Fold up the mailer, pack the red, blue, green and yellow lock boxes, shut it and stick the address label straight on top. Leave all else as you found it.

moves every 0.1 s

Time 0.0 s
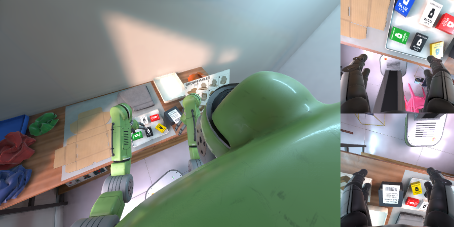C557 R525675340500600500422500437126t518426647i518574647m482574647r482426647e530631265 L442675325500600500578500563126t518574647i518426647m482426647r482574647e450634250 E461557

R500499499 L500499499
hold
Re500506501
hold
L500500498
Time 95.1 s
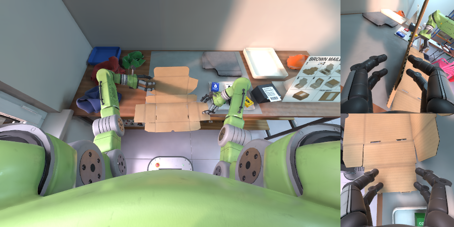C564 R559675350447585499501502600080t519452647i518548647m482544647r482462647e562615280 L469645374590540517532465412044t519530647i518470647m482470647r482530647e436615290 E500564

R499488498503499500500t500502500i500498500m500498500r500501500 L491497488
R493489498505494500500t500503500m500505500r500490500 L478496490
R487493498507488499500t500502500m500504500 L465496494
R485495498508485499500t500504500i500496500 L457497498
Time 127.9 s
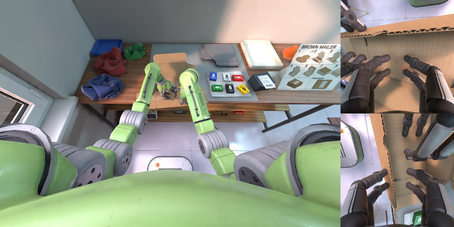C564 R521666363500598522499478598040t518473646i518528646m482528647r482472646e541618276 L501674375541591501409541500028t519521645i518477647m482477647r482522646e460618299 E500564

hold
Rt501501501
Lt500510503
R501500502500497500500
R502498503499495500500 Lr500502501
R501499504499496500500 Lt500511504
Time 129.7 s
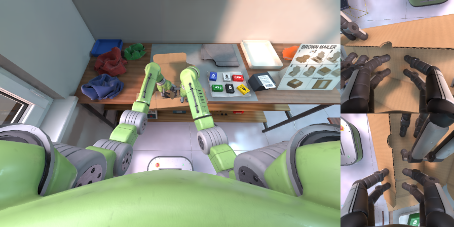C564 R521666366498598520494480598027t519476646i518519645m482517645r482476646e541617280 L501674375541591501409541500029t518522646i518477647m482477647r482523647e460618299 E500564

R500504504i500499500m500499500r500506499
R500504504t500502500i500501501m500501501r500504500
R500504503i500502501m500503501r500502500
Ri500503501
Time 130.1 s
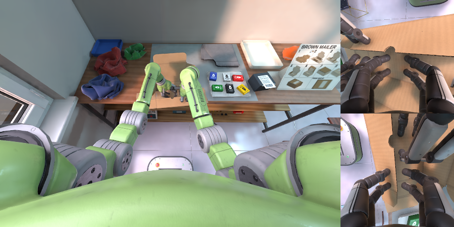C564 R521667368498598520494480598024t519478646i518518645m482517645r482477646e541617281 L501674375541591501409541500029t518522646i518477647m482477647r482523647e460618299 E500564

Rt499500500m500503501r500501500
Ri500502501
R500502500m500502500
R500499499t500498500i500503501m500503500r500499500
R500496496m500503500
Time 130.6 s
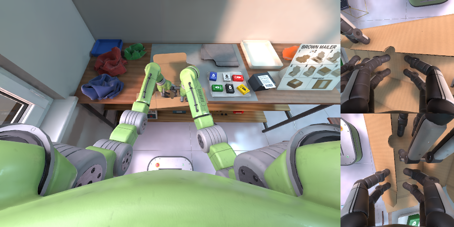C564 R521667368499598520494480598029t518477646i518521646m482521646r482476647e541617281 L501674375541591501409541500029t518522646i518477647m482477647r482523647e460618299 E500564

R501495492t501493500i500509500m500509500r500494500 Lt500513503r500503500
R502496488t500493500i500509500m500509500r500494500
R502497484t500493500r500493500
R502500482t500496500r500495500
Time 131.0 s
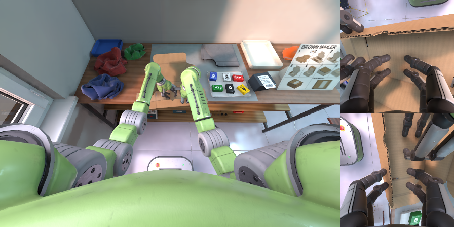C564 R522664363498598521494479598045t518469646i518530647m482529646r482470647e542617276 L501674375541591501409541500029t518522646i518477647m482477647r482523646e460618299 E500564

R501501482i500501500 Lr500503501
R501501482r500499500
R502500482t500503499i500494499m500495499r500506499
R502497483t500510498i500485497m500486497r500515497
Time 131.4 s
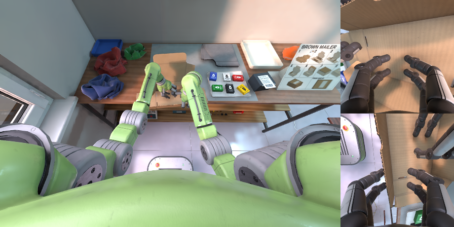C564 R523664356498598521494479598047t518467646i518530647m482530646r482468647e543619269 L501674375541591501409541500029t518522646i518477647m482477647r482523646e460618299 E500564

R502490486t500519495i500473491m500473491r500528491 Lr500502501
R503484490t500501501i500502501m500502501r500500501
R505481491t500496502r500492503
R506481491t500493503i500514505m500514505r500487505
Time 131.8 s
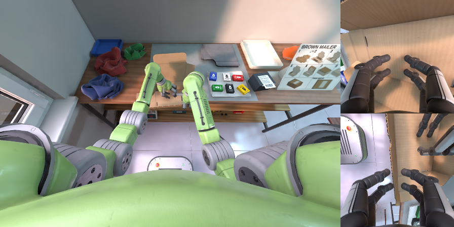C564 R524658351498598521494479598030t518475646i518521645m482521645r482479645e544617265 L501674375541591501409541500029t518522646i518477647m482477647r482523646e460618299 E500564

R510487492499500505500t500499501
R514495494498499511500i500499500m500499500r500502500
R518500494497499514500t500503500i500495499m500496500r500505499
R519501493498499514500t500511497i500483495m500484496r500517495
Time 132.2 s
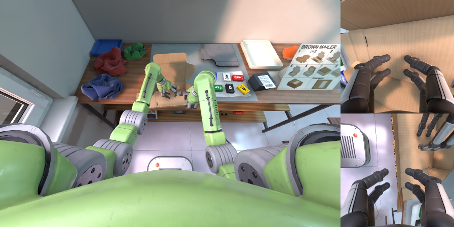C564 R529655348486597519495480598035t518474647i518525646m482525646r482475647e547616262 L501674375542591501409542500029t518522646i518477647m482477647r482523646e460618299 E500564

R518501494498499514500t500504500i500497500m500497500r500503500
R518501494498499514500t500509498i500488497m500488497r500512497
R518501494498499514500t500498501i500504502m500503502r500496502 Lt500512503
R518501493498499514500t500504499i500494499m500494499r500506499 Lr500501501
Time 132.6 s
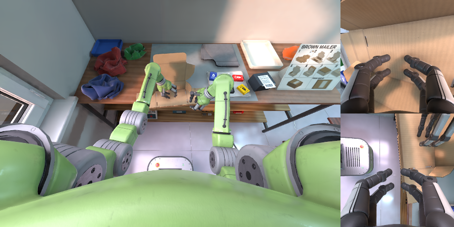C564 R536655345466593516498482598016t518483645i518514644m482515645r482486645e550615260 L501674375541591501409541499029t518522646i518477647m482477647r482523646e460618299 E500564

R518501493498498514500t500512495i500483493m500483493r500517493
R517501493497498514500t500502501i500500501m500500501r500500501
R516504494495497512500t500497502i500503502m500503502r500497502
R515508496492495510500t500501501i500498501m500496500r500504500
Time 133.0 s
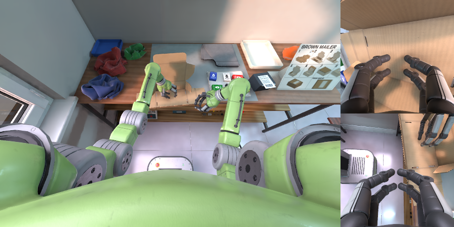C564 R543656342448584511498486599009t518486645i518510644m482511645r482489645e553614262 L501674375541591501409541499029t518522646i518477647m482477647r482523647e460618299 E500564

R515510497491494509500t500498501i500503502m500503502r500497502
R514511497491494508500t500502500i500499500m500498500r500502500
R514511496491494508500t500511496i500486494m500486494r500514494 Lr500502501
R514511496490493508500t500502501i500499501m500498501r500502501
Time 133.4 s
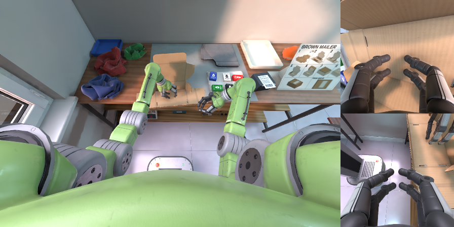C564 R548660340438578497491497600009t518486646i518510645m482511645r482490645e558610272 L501674375541591501409541499029t518522646i518477647m482477647r482523647e460618299 E500564

R515511497491493508500t500501501i500500502m500499502r500501502
R513511497491494508500t500500503i500502504m500500503r500500503
R505512497494496505500t500503501i500499502m500497501r500503501
R494515498t500504500i500496500m500496500r500504500
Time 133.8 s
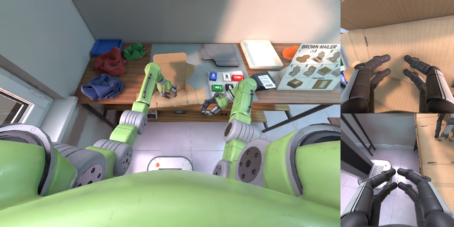C564 R553665339429568480481509598001t518491647i518507647m482507647r482493647e565607282 L501674375541591501409541499029t519522646i518477647m482477647r482523647e460618298 E500564

R488517498t500505500
R488516498t500510495i500485492m500484492r500516492
R492510499t500521488i500470481m500468480r500532480
Rt500531478i500456465m500456464r500544464
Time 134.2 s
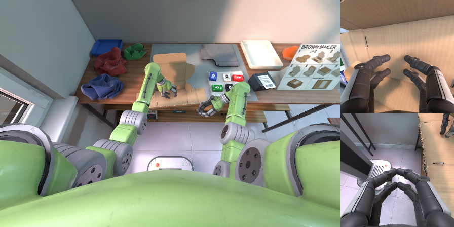C564 R549671338430568480481509598000t518494646i518505646m482505647r482495647e563611281 L501674375541591501409541499029t519522646i518477647m482477647r482523647e460618299 E500564

Rt500532476i500455461m500454460r500546460
Rt500532477
Ri500456462m500455461
R498501504
R495501509
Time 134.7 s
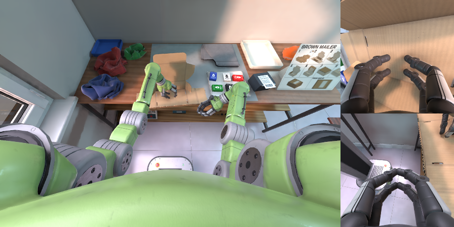C564 R549671339430568480481509598000t518495645i518504646m482505646r482496646e563612282 L501674375541591501409541500029t519522646i518477647m482477647r482523647e460618299 E500564

R494501511
R495500511
R495500511
R495500512
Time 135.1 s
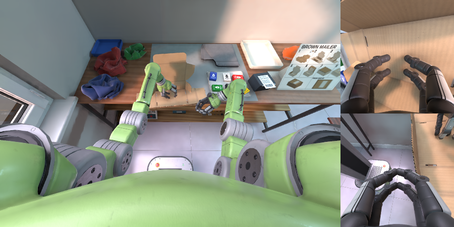C564 R546671344430568480481509598000t518495645i518504646m482505646r482496646e563612286 L501674375541591501409541499029t519522646i518477647m482477647r482523647e460618299 E500564

R495501513
R494501514
R494500515 Lt499511503r500503500
R494500514
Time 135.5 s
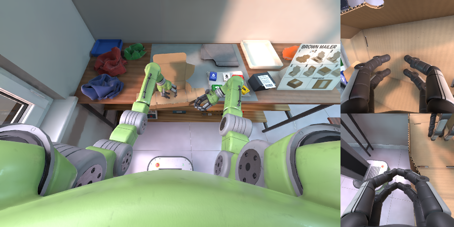C564 R544671350430568480481509598000t518495645i518504646m482505646r482496646e563611291 L501674375541591501409541500029t518522646i518477647m482477647r482523647e460618299 E500564

R494499514502502502500
R493499514504504504500
R493498513504505504500
R493498513504506504500 Lr500502501
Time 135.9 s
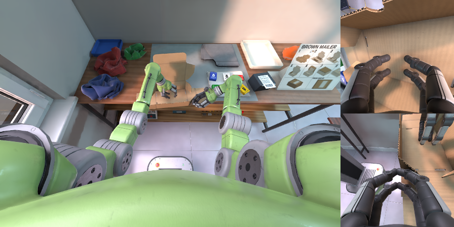C564 R541671356426565486486504599000t518495645i518504646m482505646r482496646e564612293 L501674374541591500409541499029t518522646i518477647m482477647r482523646e460618299 E500564

R491498511
R490498509 Lt500512503
R490498508
R490498508
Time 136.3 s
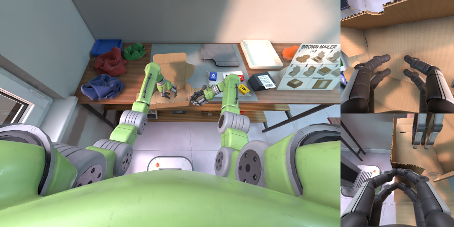C564 R538670359424564489488502599000t518495645i518504645m482505646r482496646e563612294 L501674375541591501409541499029t518522646i518477647m482477647r482523646e460618299 E500564

R489498507
R488498507
R486499506 Lt500511503
R484499504
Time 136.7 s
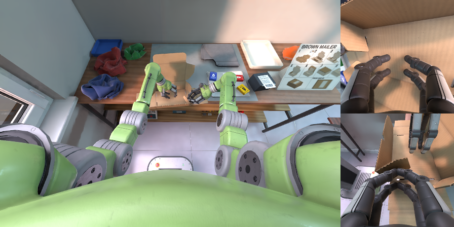C564 R533670362424564489488502599000t518495645i518504646m482505646r482496646e561612296 L501674374541591501409541499029t518522646i518477647m482477647r482523646e460618298 E500564

R484498503
R485498502 Lr500502501
R489499501
R492499500
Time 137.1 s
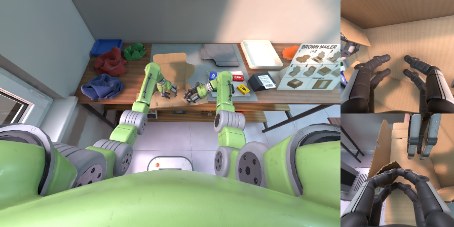C564 R528669363424564489488502599000t518495645i518504646m482505646r482496646e559612296 L501674374541591501409541499029t518522646i518477647m482477647r482523646e460618298 E500564

R494499499
R495499500
R499496502
R503491506
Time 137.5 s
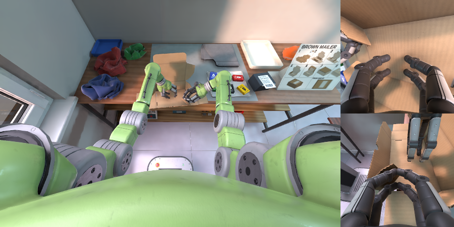C564 R527668364424564489488502599000t518495645i518504646m482505646r482496646e558612296 L501674374541591501409541499029t518522646i518477647m482477647r482523646e460618298 E500564

R507488507
R508487507
R509488505 Lt501511504
R510488503
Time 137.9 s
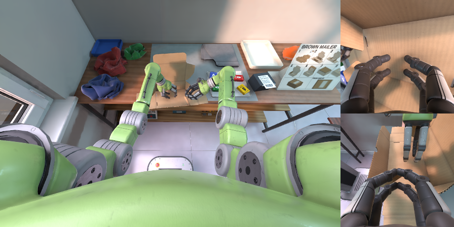C564 R530663366424564489488502599000t518495645i518504646m482505646r482496646e560609298 L501674374541591501409541499029t519522646i518477647m482477647r482523647e460618298 E500564

R510489501
R510489501 Lr500502501
R510488502 Lt500512503
R510488502
